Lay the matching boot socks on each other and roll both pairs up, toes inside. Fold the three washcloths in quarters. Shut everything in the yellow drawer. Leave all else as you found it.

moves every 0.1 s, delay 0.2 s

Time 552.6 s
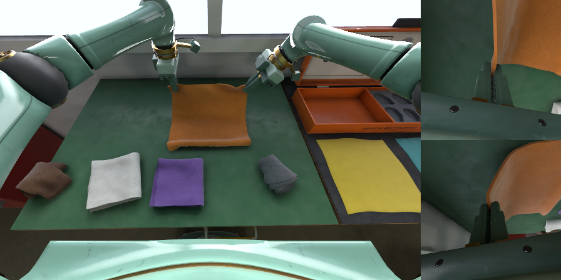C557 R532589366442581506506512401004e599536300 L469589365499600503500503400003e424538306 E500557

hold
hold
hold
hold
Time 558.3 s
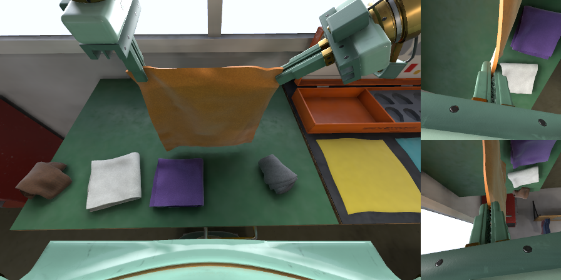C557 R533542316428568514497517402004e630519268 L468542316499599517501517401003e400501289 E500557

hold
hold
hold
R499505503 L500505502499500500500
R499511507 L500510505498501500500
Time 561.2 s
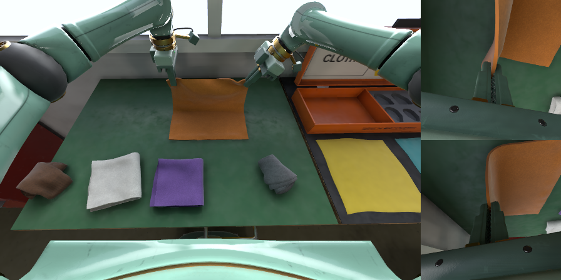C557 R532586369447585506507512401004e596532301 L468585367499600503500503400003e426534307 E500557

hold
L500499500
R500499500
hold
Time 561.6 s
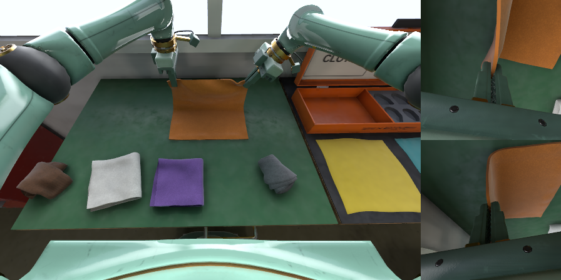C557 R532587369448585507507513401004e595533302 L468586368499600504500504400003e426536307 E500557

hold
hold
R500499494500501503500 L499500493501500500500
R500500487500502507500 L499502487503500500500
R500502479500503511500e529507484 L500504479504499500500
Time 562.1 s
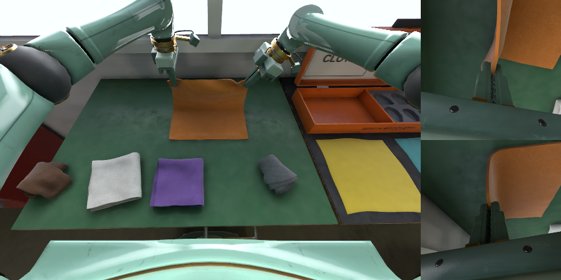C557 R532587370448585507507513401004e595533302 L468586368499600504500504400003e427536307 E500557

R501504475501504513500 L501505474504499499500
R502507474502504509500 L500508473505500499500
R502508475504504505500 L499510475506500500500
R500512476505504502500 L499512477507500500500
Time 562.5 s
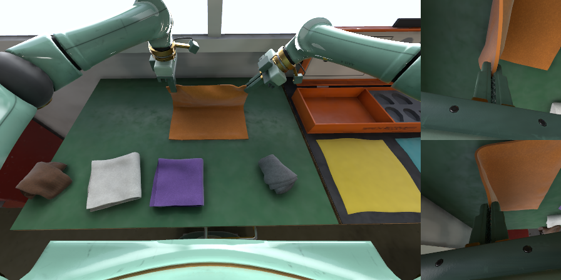C557 R532588362438577510501514401004e605536296 L468587360499600510501510400003e417537304 E500557

R500514478505505501500 L499514478507500500500
R500515480504504501500 L500516479505500500500
R500518481503503501500 L501518480504500500500
R500520482503502500500 L501519482504500500500
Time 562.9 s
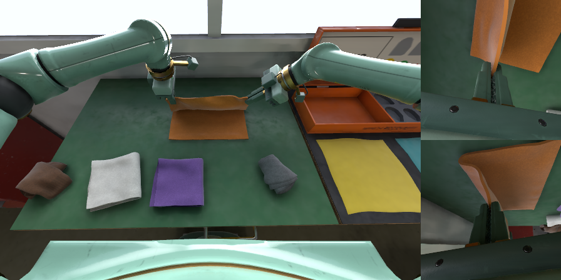C557 R533592353435574519494520402004e615538288 L468592351499598520501520402003e408540300 E500557

R500521482503502500500 L500520483504500500500
R500516486 L500517487503500500500
R500511490502501501500 L501511491502500500500
R500506495 L501506495
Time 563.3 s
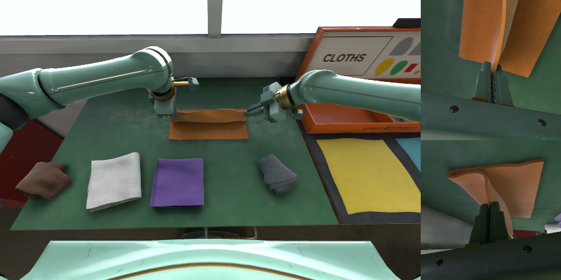C557 R533600345436572525490525404004e619541284 L468601343499597526501526403003e403545297 E500557

hold
hold
hold
hold
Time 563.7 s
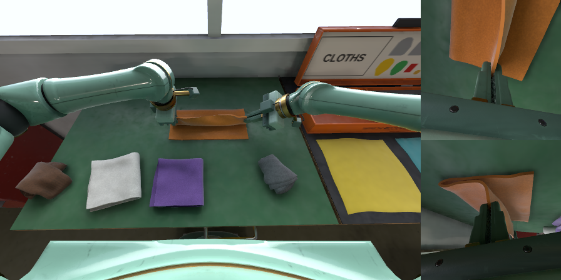C557 R533604343435571527489526404004e620542282 L468604341499596527501527404003e403547297 E500557

R501500498500501499500 L500501498502500500500
R501502496500502498500 L500504496503500500500
R501504493501504497500 L500507494503500500500
R501506492501504497500e502495499 L500508493503500500500
R501506491501504497500e501497499 L499508493504500500500
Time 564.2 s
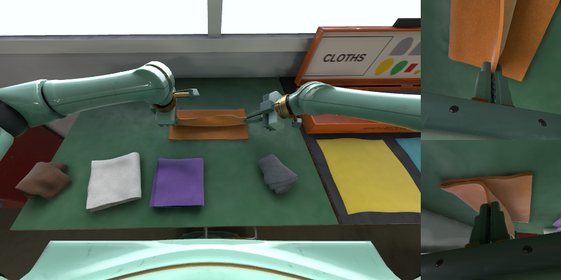C557 R533604342437572528488526404004e620542282 L468605340499596529501529404003e402548296 E500557

R501506491501504497500e502502497 L499508493504500500500
R499507490501504497500e503519492 L500508492504500500500
R500507492502504497500e504535485 L501509492
R502506495502504498500e502538483 L501507494502500500500
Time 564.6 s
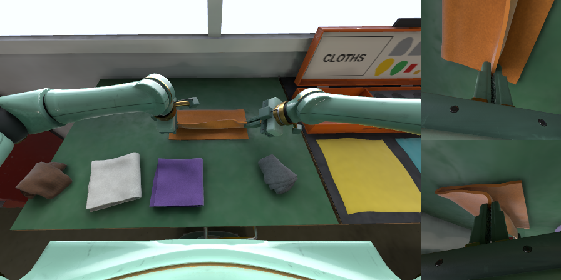C557 R533607339442574533483529406004e621541281 L468608338499594533501533406003e401551294 E500557

R502503497501503498500e500532485 L501504495e499507497
R501502498 L500502497
hold
hold
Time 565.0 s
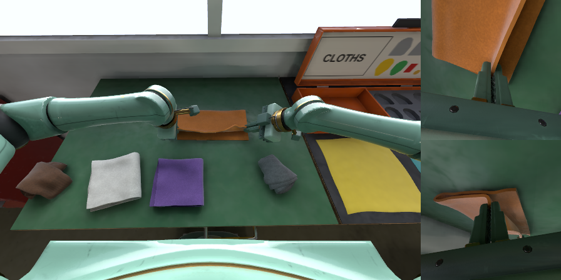C557 R534609336446576537480531407004e622555275 L469611335499593536501536407003e400554293 E500557

hold
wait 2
R501499500499499500513 L499499500498500500516
R502498501498497501526 L499498500496500500531
R502498501497496501500 L499497499495500500500
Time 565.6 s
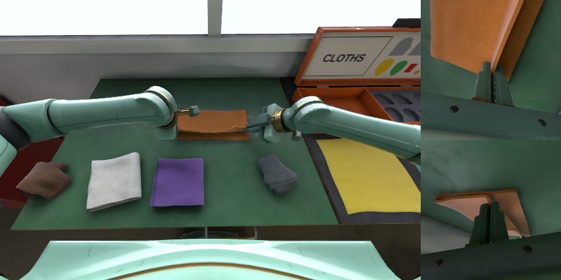C557 R534610336446576537480531407004e622556275 L469612335499593536501536407003e400554293 E500557

R502498501497495500510 L498497498495500500521
R504496501497494499500 L498496499494500500500
R506494501496493499510 L498495499492500500521
R507493501495492499500 L499494499491500500500
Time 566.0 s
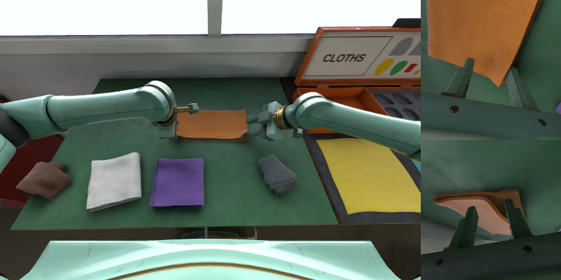C557 R535609337444577531484527405040e622555276 L468611334499595530501530405056e400553294 E500557

R507493502495491498500 L498494498492500500500
R505492503496491497500 L497491498495500500500
R503491503498491496500 L495489497497500500500
R503489504498489495500 L493484497497500500500
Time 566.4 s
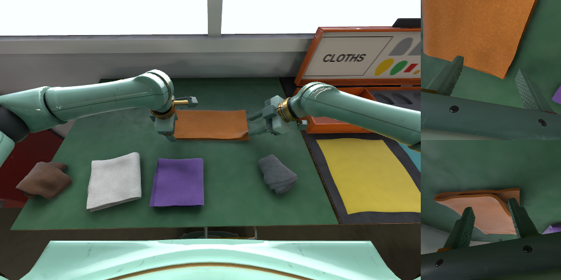C557 R537607337443579520496521402050e621552278 L467609334499598519501519402077e401550295 E500557

R505488504497486493504 L492481496497500500503
R506487505497484493500 L492480496497500500500
R505487505497484493500 L492481496497500500500
R505487505497484492500 L493485497497500500500
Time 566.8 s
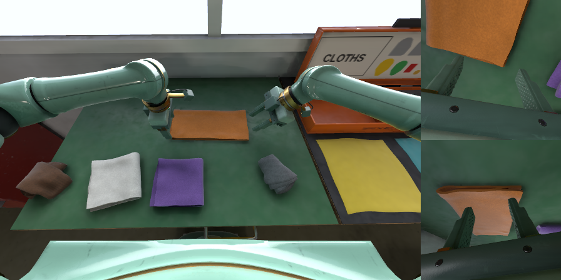C557 R539603339446584508513517402054e618549283 L465603333499599514501514401077e399546295 E500557

R505487505497485492500 L495489498
R504490504497488494500
R503492503498491496503
R502496501
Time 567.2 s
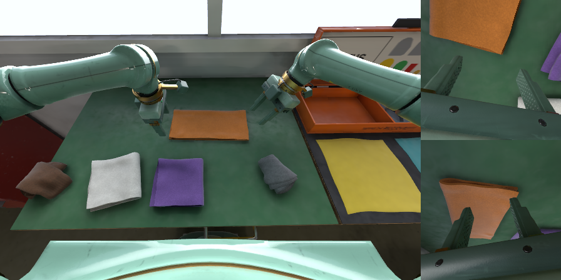C557 R541597341456589492537511408054e612545290 L462597332500599511501511401080e397541294 E500557

R501498500500499499495
hold
hold
hold
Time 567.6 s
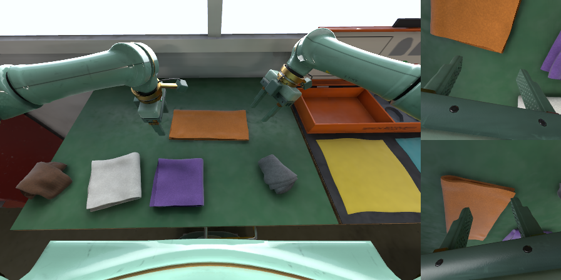C557 R542595342460591487545507411052e609543292 L462596332499599511501511401080e397541294 E500557

hold
B500504500
B500516500
B500530500
B500540500
B500540501
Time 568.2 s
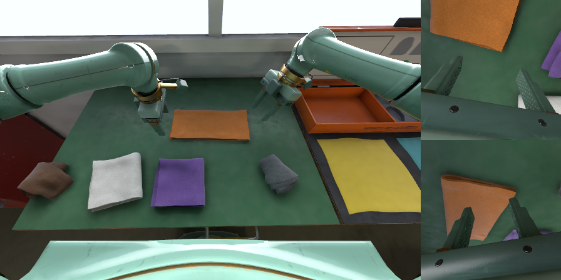C557 R542596342459591487545508411052e608543292 L461596332499599511501511401080e396541294 E500557

B500532500
B500518500
hold
hold
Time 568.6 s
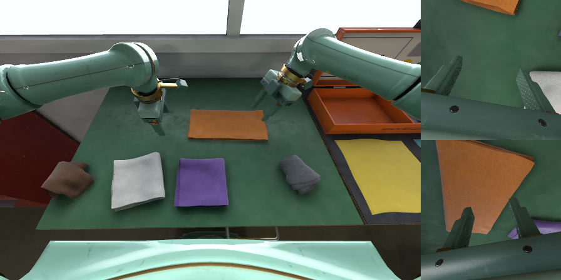C557 R542595342460591487545507411052e610543292 L462596332500599511501511401080e398541294 E500557

hold
hold
hold
hold
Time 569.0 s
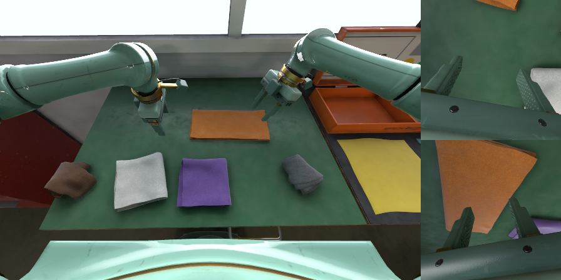C557 R542596342460591487545507411052e609543292 L462596332499599511501511401080e397541294 E500557

R502501500501497499500 L496498499
R502502500503493499500 L490497498499500500503
R503504500505488498500 L485496497
R505505501506485497500 L483495497499500500495
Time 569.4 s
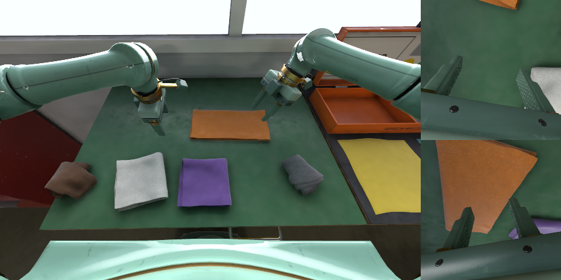C557 R542596342460591487546508411052e609543292 L461596332499599511501511401080e396541294 E500557

R506505502506485497500 L482494497498500500500
R505505502506485497500 L481494496498500500497
R505506501506484497500 L480494496498500500500
R505506501506484497503 L480494497
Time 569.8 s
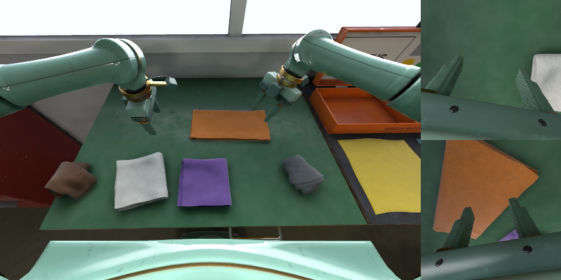C557 R544598343466593487562512423052e608544293 L454594331500600509501509400078e392540290 E500557

R505506501506485497500 L481495497498500500500
R505506501506485497496 L481495496
R505505501506484497500 L481494496498500501500
R505505502506484497500 L481494497498500501497
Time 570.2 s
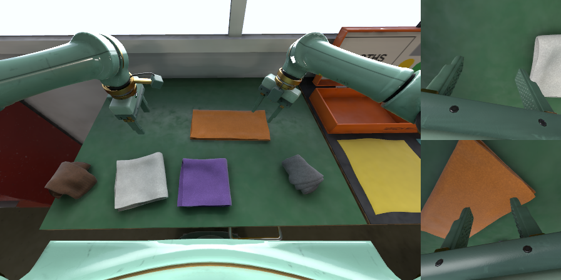C557 R546600344472595488577515438055e607545294 L447592329500600507501507400076e386538286 E500557

R505505502506484497500 L480495497498500500507
R505506501506485497500 L480495497
R505505501506485497500 L480494496499500500500
R505505502507485497503 L480494497498500500500
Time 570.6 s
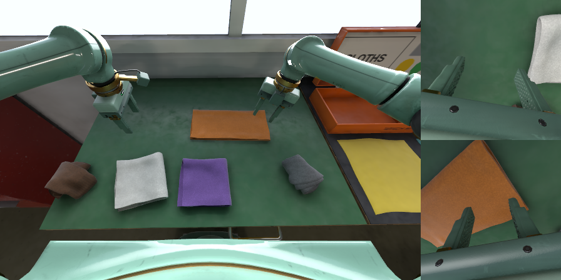C557 R549603344479597491591516462051e606547294 L438590328500600503501503400073e382537281 E500557

R505506503507484497500 L480494497
R504507502506485497495 L481494497498500501497
R503505501504488498500 L484495497
R502503501503492499500 L490497498
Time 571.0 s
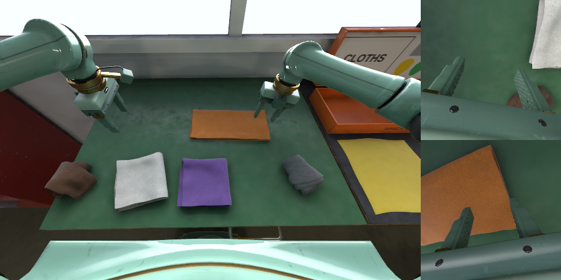C557 R551606345484599496598515485054e607548293 L430588327500600501500501400073e378536276 E500557

R501501500502496499500 L495498499
hold
hold
L500500499
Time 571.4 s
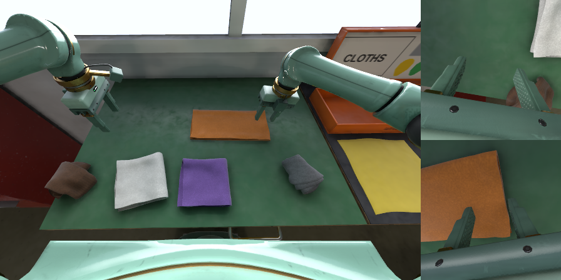C557 R551607346487599499599513498049e607550292 L425586326499600500500500400070e376535273 E500557

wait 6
R499503500
R499508500
R499513499
R499515498
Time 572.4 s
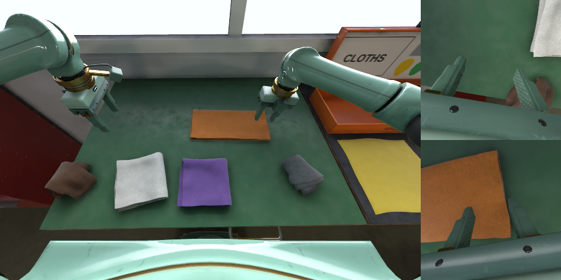C557 R551608346487599499599513498049e607550292 L425586326499600500500500400070e376535273 E500557

R499513499
R499509499
hold
hold
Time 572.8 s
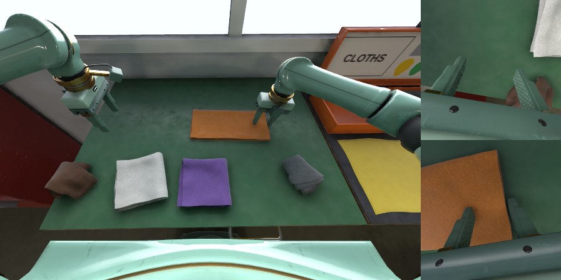C557 R551614346487599499599513498049e606553292 L425586326499600500500500400070e376535273 E500557

hold
R499501500500500501495
hold
R498502499500499502490
R498502499500499502500
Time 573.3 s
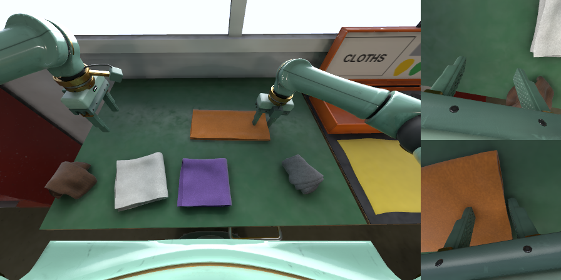C557 R551615346487599499599513498048e606554292 L425586326499600500500500400070e376535273 E500557

R497502499500500503492
R496502499500500503500
R496502499500500503494
R495503499500500504500
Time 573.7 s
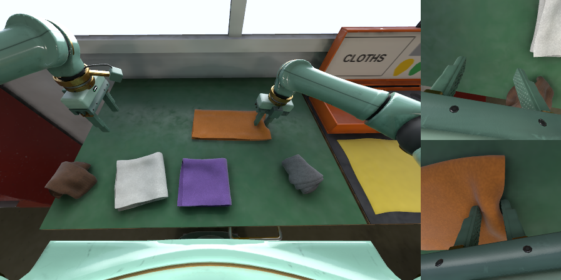C557 R550615346484599499599516499030e606554291 L425586326499600500500500400070e376535273 E500557

R496502500500500504492
R495502500500500504500
R496502500500500504497
R497502499
